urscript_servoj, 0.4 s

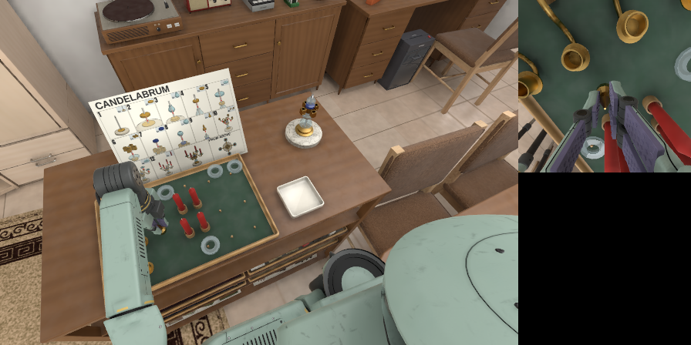R joints -101 105 80 99 74 97 -68, 552 377 78, 0 0 -100, 92 -38 0, 11. Torso joints 615. Base. Camera 211 206 763, 52 -19 -83, -32 -95 2
servoj([-1.7588, 1.8304, 1.4035, 1.7285, 1.2844, 1.6885, -1.1875])
rq_move(231)
set_torso([0.615])
set_base([0.000, 0.000, 0.0000])

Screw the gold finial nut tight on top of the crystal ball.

servoj([-1.7556, 1.8461, 1.3877, 1.7156, 1.2676, 1.7054, -1.1849])
rq_move(235)
